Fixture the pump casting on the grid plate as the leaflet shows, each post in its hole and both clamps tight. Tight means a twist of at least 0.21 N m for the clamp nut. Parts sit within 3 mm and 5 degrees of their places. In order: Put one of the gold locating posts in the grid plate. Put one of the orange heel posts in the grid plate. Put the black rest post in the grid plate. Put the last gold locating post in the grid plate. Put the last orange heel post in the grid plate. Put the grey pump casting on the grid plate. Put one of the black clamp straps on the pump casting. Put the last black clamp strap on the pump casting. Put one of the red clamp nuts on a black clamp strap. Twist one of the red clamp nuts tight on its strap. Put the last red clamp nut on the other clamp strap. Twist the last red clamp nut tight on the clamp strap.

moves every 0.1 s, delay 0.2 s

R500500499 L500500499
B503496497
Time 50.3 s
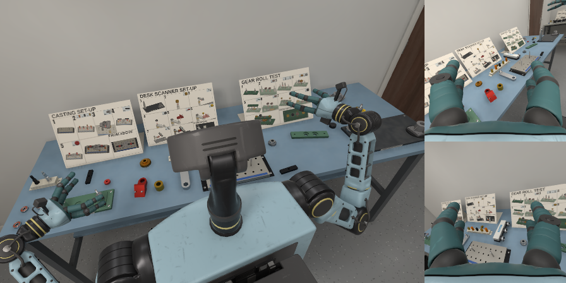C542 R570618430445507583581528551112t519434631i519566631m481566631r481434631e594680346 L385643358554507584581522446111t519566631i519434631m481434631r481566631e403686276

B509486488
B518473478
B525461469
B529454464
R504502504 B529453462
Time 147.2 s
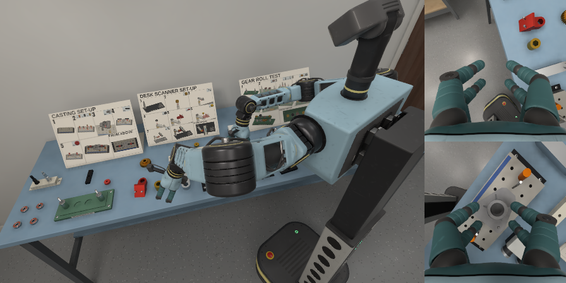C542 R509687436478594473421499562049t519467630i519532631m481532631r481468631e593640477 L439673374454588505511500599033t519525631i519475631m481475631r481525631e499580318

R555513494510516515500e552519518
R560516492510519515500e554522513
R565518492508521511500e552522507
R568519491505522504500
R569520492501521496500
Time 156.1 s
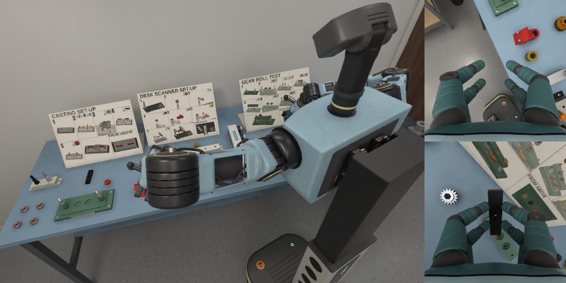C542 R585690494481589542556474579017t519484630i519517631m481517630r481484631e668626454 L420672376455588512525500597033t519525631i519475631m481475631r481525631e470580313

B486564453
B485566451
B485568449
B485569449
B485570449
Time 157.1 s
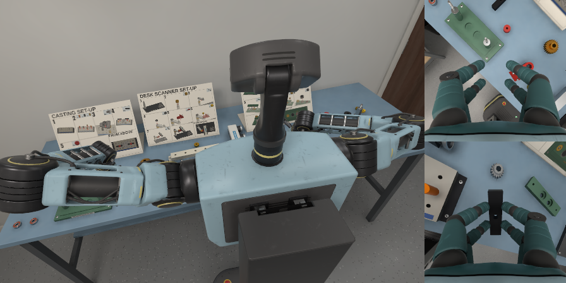C542 R570690447497589546580474555017t519484630i519517631m481517630r481484631e635626380 L375673394462588527558500582033t519525631i519475631m481475631r481525631e400580317

B486562454
B487558456
Rt500508497r500515494 B488555459
B488551462
B489547466
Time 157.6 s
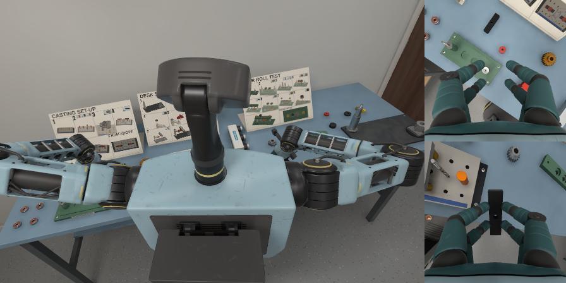C542 R558690426505589546588474540017t519484630i519517631m481517630r481484631e610626349 L356673408467588533571500571033t519525631i519475631m481475631r481525631e367580328

B490541469
B491536473
B492531477
B494525481
B496519486
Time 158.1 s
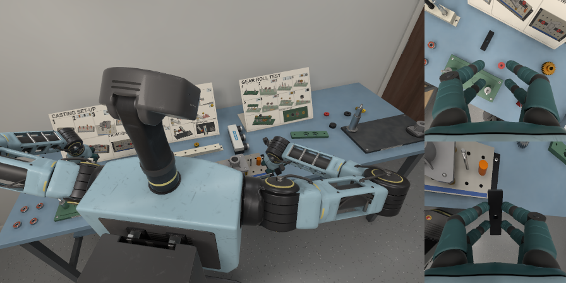C542 R547690413511589545592474529017t519484630i519517631m481517630r481484631e589626330 L344673420472589537579500561033t519525631i519475631m481475631r481525631e346580339

B497513490
B498507495
hold
hold
hold
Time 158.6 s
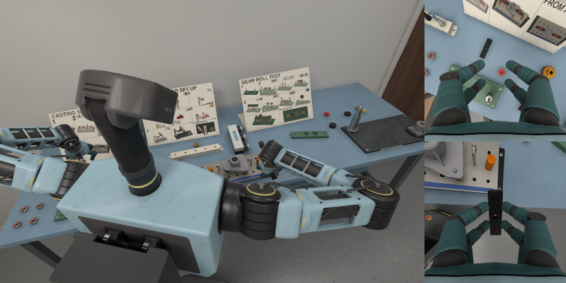C542 R542690408513589544593474524017t519484630i519517631m481517630r481484631e580626324 L340673425473589538582500557033t519525631i519475631m481475631r481525631e338580344

hold
hold
R495499508500507504500
R491499517501515508500
R489498523501523512500
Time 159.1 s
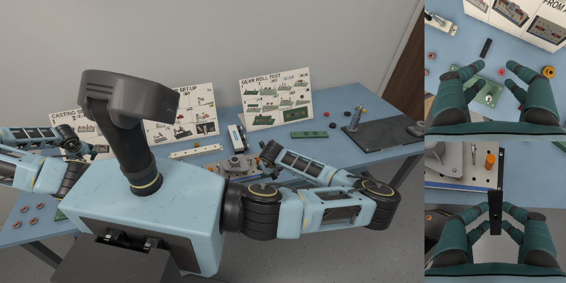C542 R542690408513589544593474524017t519484630i519517631m481517630r481484631e580626324 L340673425473588538582500557033t519525631i519475631m481475631r481525631e338580344

R489498523501528514500
R490498521501531515500
R490498520500532515500
R490498519499533515500
R490498519498533515500
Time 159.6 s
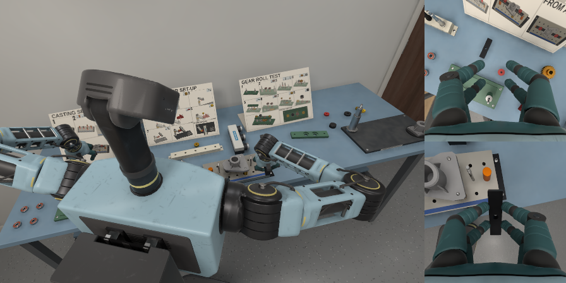C542 R539690415512590541599486501017t519484630i519517631m481517630r481484631e577630332 L340673425473588538582500557033t519525631i519475631m481475631r481525631e338580344

R491498519497533515500
R491498520496532514500
R491498519495532513500
R491499519494532513500
R491499518493532512500
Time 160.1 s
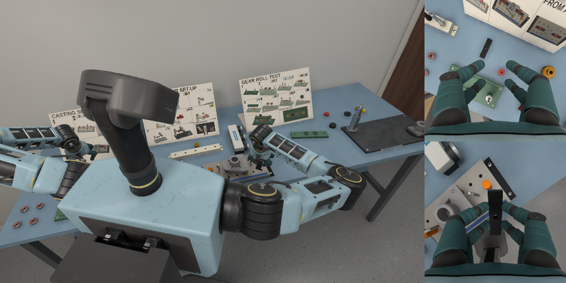C542 R535690424510594532589507454017t519484630i519517631m481517630r481484631e572634342 L340673425473588538582500557033t519525631i519475631m481475631r481525631e338580344

R491499519491532511500
R491499518490532510500
R491500519489532509500
R491501519489532508500
R491503519489531507500
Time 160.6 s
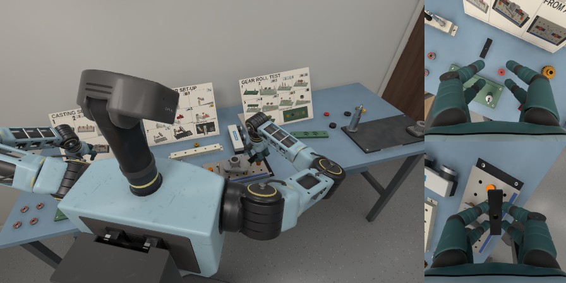C542 R531690431505598517559511420017t519484630i519517631m481517630r481484631e564637354 L340673425473588538582500557033t519525631i519475631m481475631r481525631e338580343

R492507516491525505500
R493511513493518503500
R496510507496510501500
hold
R500502500500502500500
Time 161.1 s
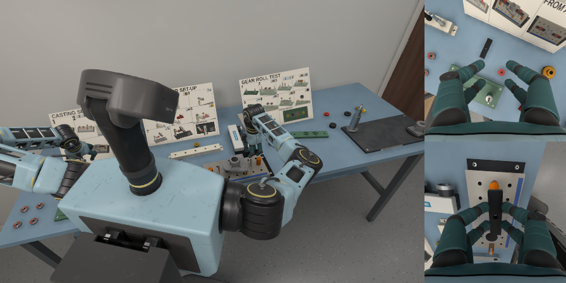C542 R527692438500600502524501403017t519484630i519517631m481517630r481484631e553637365 L340673425473588538582500557033t519525631i519475631m481475631r481525631e338580343

hold
R501499499
hold
hold
R501500499
R502501499
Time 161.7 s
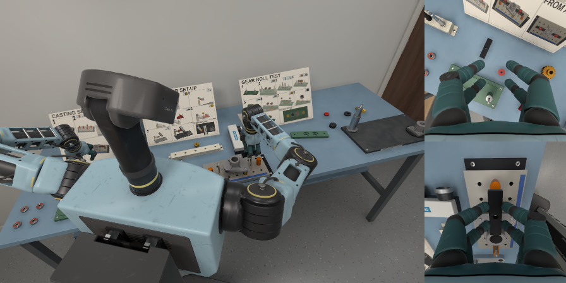C542 R526694439500600500520500402017t519484630i519517631m481517630r481484631e550638366 L340673425473588538582500557033t519525631i519475631m481475631r481525631e338580343

R502504499
R501505499
R501507498
R500509498500500500500
R500512498
R501515499
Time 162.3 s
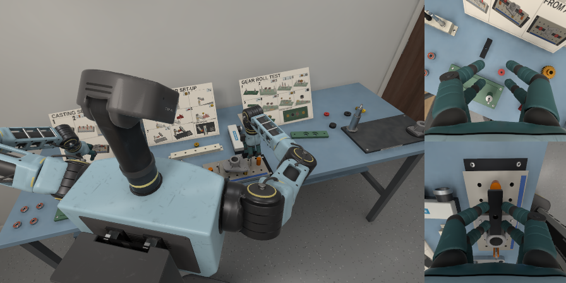C542 R527696439500600500520500402017t519484630i519517631m481517630r481484631e550638366 L340673425473588538582500557033t519525631i519475631m481475631r481525631e338580343

R501515499
R501514499
R501511499
R501508499
R501505499
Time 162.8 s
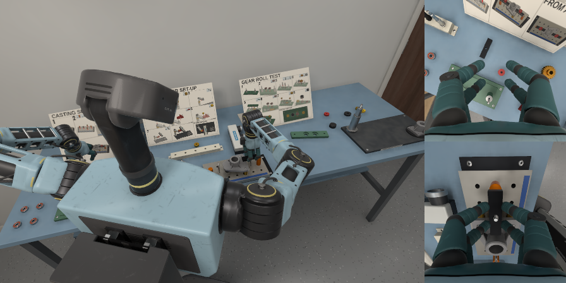C542 R527701439500600500520499402017t519484630i519517631m481517630r481484631e549640366 L340673425473588538582500557033t519525631i519475631m481475631r481525631e338580343

hold
hold
hold
hold
Rt500504499i500492497m500492497r500508497 L494507504498502500500
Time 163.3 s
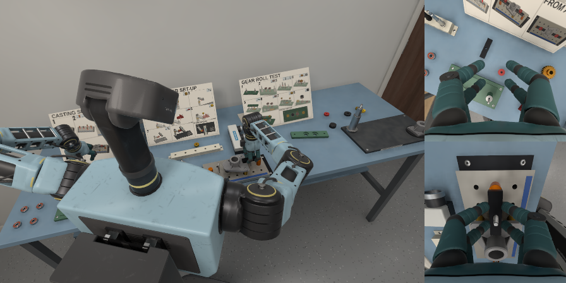C542 R527704439500600500520500402017t519484630i519517631m481517630r481484631e548641366 L340673425473588538582500557033t519525631i519475631m481475631r481525631e338580343

R501498499t500501500i500501500m500501500r500499500 L486516510496504500500
Rt500498500i500502500m500502500r500498500 L476527518491509499500
Rt500496500i500504500m500504500r500496500 L469534523487513498500
R500498499t500493500i500505500m500506500r500493500 L465538525483516497500
R500496499i500505500r500494500 L465540525481517495500
R501488498i500503500m500503500 L467541523481518493500
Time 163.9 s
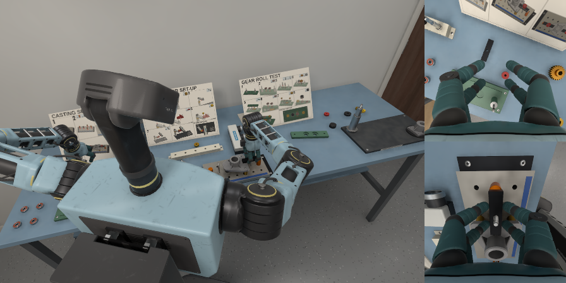C542 R527703439500600500520500402022t519482631i519520631m481520631r481482631e548641366 L334680429477592533586503551033t519525631i519475631m481475631r481525631e336585349

R502479497501499499500 L472542520481518492500
R506471494504495498500 L477542516482517491500
R510466491508490495500 L483542511483514491500
R516467487512485492500 L490540506487511493500
R520469484515481490500 L496536501491507495500
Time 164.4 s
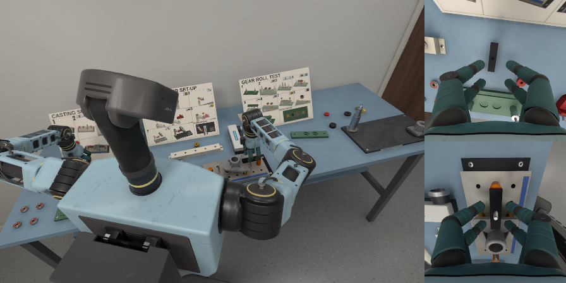C542 R527698439501600501521501402032t519476631i519524631m481524631r481476631e551639365 L321696438492599512596505528033t519525631i519475631m481475631r481525631e333610362

R524472481516478488500 L500525499
R526474479515476487500
R529475478513475485500 L501505499
R531476477511474484500
R534476475509473484500
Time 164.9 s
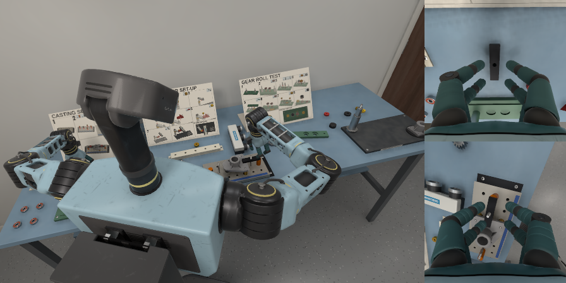C542 R535686435511597522545515412032t519476631i519524631m481524631r481476631e565635354 L319709440501600500598499518033t519525631i519475631m481475631r481525631e338628369

R537476474506472484500
R540475472503472484500
R542474472500472484500
R541475472499476487500
R538477474498481490500
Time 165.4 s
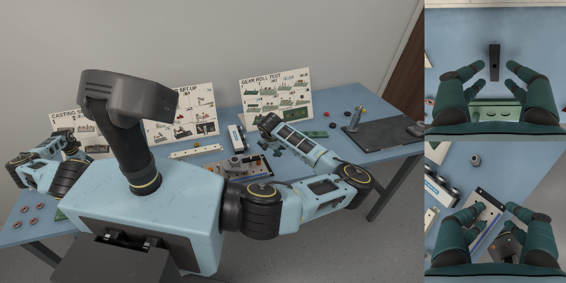C542 R548677426519590540577512437032t519476631i519524631m481524631r481476631e576628337 L318709440500600500598500518033t519525631i519475631m481475631r481525631e338629370

R528483481
R516490489499494497500
hold
hold
hold
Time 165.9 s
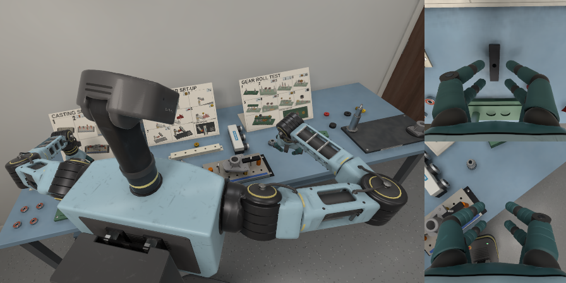C542 R562669418520587544590501457032t519476631i519524631m481524631r481476631e581621324 L319709440500600500598500518033t519525631i519475631m481475631r481525631e338629370

hold
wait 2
L501498498
R501500499
hold
hold
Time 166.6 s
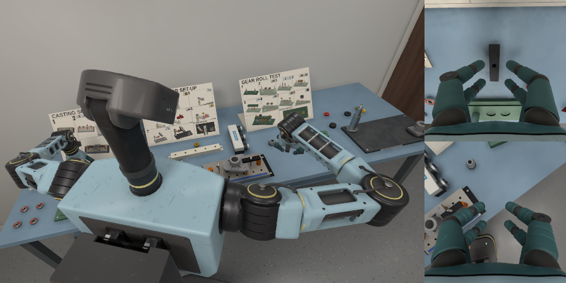C542 R562668418520587544591500458032t519476631i519524631m481524631r481476631e581621323 L319709440500600500598500518033t519525631i519475631m481475631r481525631e338629370

L500506497t500499500i500502500r500499500
L500513496i500501500m500501500
L500521495
L500524496
L500523497
L500519498
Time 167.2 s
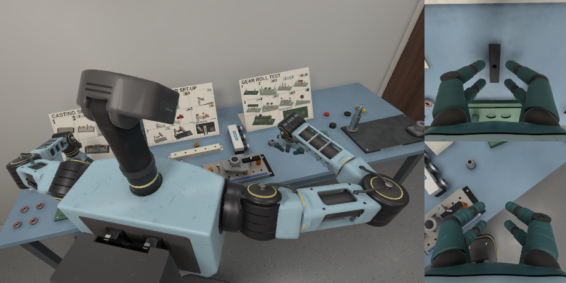C542 R562668418520587544591500458032t519476631i519524631m481524631r481476631e581621323 L319712439500600500598500518031t519524631i519476631m481475631r481525631e339630370

hold
hold
hold
L501500499
hold
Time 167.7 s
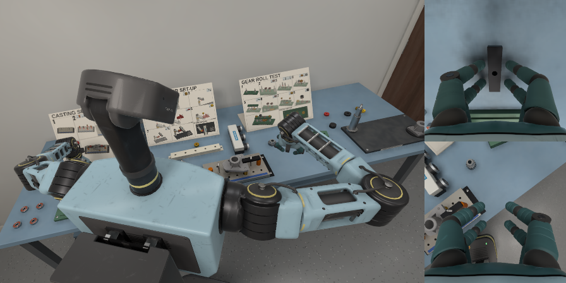C542 R562668418520587544591500458032t519476631i519524631m481524631r481476631e581621323 L319719439500600500598500518031t519524631i519476631m481476631r481525631e341634371

hold
hold
hold
L500500499
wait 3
L499501501t500495500i500505500m500504500r500495500
L499502502
Lt500495500i500505500m500504500
Lt500495500i500505500m500504500r500495500
Lt500495500i500505500m500504500
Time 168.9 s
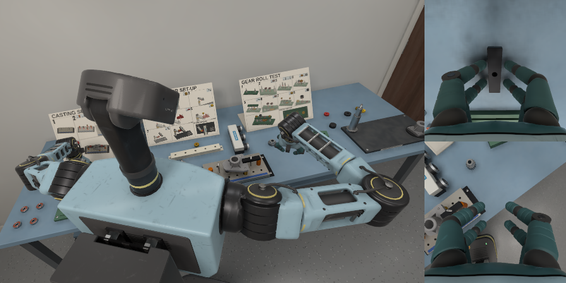C542 R562668418520587544591500458032t519476631i519524631m481524631r481476631e581621323 L318719439500600500598500518025t519521631i519479631m481478631r481521631e341635372

Lt500495500i500501500m500504500r500495500
Lt500500499m500499500r500495500
Lt500497499i500505498m500503499r500497499
L499501499t500493498i500512496m500510497r500492497
L499498499t500489496i500518493m500517494r500486494
L499488499t500489496i500518493m500517494r500485494
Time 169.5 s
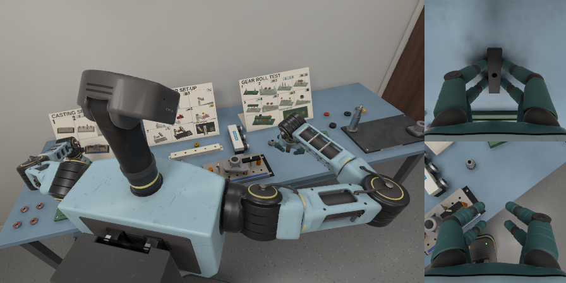C542 R563668418520587544591500458032t519476631i519524631m481524631r481476631e581621323 L319719440500600500598500518019t518517631i519481631m481481631r481517631e342635372

L500476499
L500465499m500515494
L502459498
L510464497
L522472497500501500500
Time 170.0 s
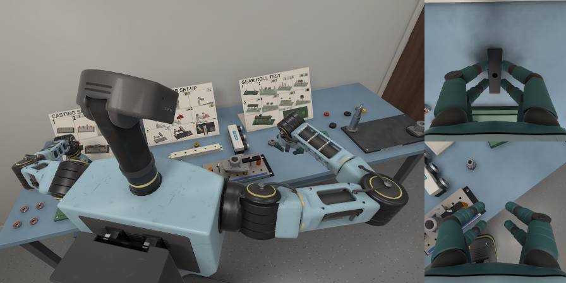C542 R562668418520587544591500458032t519476631i519524631m481524631r481476631e581621323 L318716440500600500598500518016t518516631i519483631m481483631r481516631e339632371

L539480495500504499500
L553485494500507499500
L565488492500511499500
L573489492499516500500
L576491491499519500500
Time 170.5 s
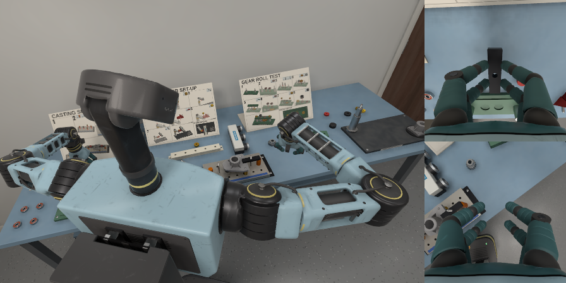C542 R562668418520587544591500458032t519476631i519524631m481524631r481476631e581621323 L327704439499600501599500515016t518516631i519483631m481483631r481516631e336623367

L577491492499522499500
L577492492500523499500
L578493492500523499500
L578493492500524499500
L578493492500524499500
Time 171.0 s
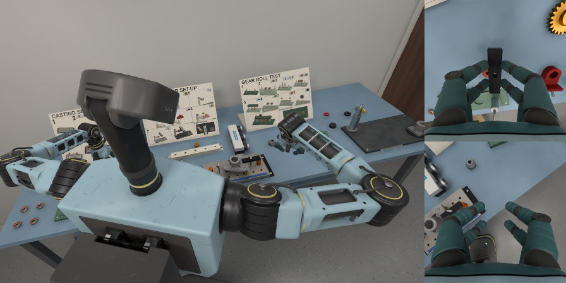C542 R562668418520587544591500458032t519476631i519524631m481524631r481476631e581621323 L356701438499600500600501490016t518516631i519483631m481483631r481516631e336623367

L577493492500524499500
L577493492500523500500
L577492493500523500500
L577492493500523500500
L577492493500523499500
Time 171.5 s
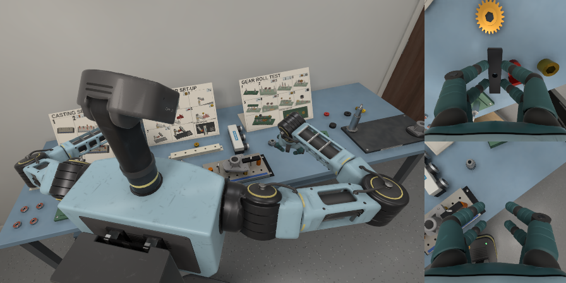C542 R562668418520587544591500458032t519476631i519524631m481524631r481476631e581621323 L386699436500600500591500460016t518516631i519483631m481483631r481516631e342634374

L576493492500523499500
L576493492500524499500
L576493492501524499500
L576493492501524499500
L577492492500523499500
